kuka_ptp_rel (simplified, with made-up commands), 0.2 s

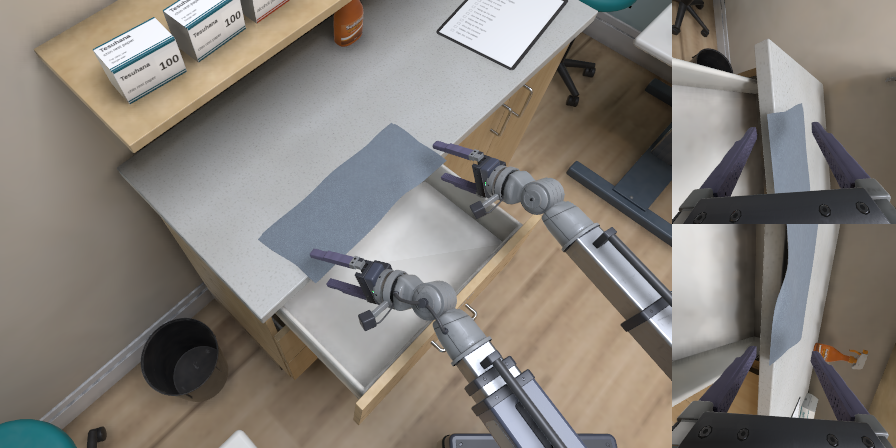R joints -31 132 133 26 -30 61, 769 327 928, 63 63 -45, 31 32 89, 80. L joints 31 10 19 -45 -40 -45, 517 582 927, 42 79 -45, 32 33 89, 80. Torso joints 546. Camera 130 550 1865, 46 1 -89, 0 -100 -1

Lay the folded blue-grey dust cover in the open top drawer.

R: PTP_REL {A1 -0.20, A2 4.4, A3 4.5, A4 -1.57, A5 -1.21, A6 1.40}
L: PTP_REL {A1 0.17, A2 4.7, A3 4.7, A4 1.67, A5 -1.02, A6 -1.87}
SET_torso({t1 -2.8})
